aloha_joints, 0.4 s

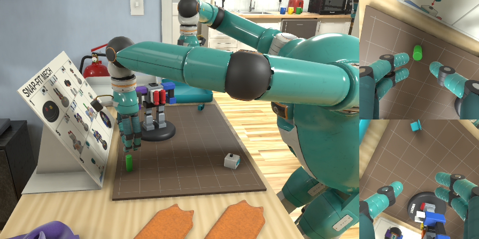R joints 124 71 -69 110 -69 99 116, 455 -165 998, 0 1 -100, -69 72 1, 44, tips 0 -31 146, 12 30 146, -12 30 146. L joints 122 57 -85 69 -77 90 -26, 627 207 923, 0 0 -100, 44 -90 0, 28, tips 0 23 146, 12 -22 146, -12 -22 147. Torso joints 377. Base. Camera 512 914 1302, -2 -91 -41, -100 2 1
[2.128, 0.997, -1.485, 1.202, -1.336, 1.577, -0.448, 0.22, 0.000, 0.023, 0.146, 0.012, -0.022, 0.146, -0.012, -0.022, 0.147, 2.158, 1.246, -1.209, 1.928, -1.209, 1.721, 2.017, 0.35, 0.000, -0.031, 0.146, 0.012, 0.030, 0.146, -0.012, 0.030, 0.146, 0.377, 0.000, 0.000, 0.000]

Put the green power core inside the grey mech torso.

[2.116, 0.988, -1.493, 1.201, -1.348, 1.567, -0.440, 0.22, 0.000, 0.023, 0.145, 0.012, -0.022, 0.147, -0.012, -0.022, 0.146, 2.061, 1.402, -1.190, 2.119, -1.228, 1.653, 1.917, 0.35, 0.000, -0.031, 0.146, 0.012, 0.030, 0.146, -0.012, 0.030, 0.146, 0.377, 0.000, 0.000, 0.000]
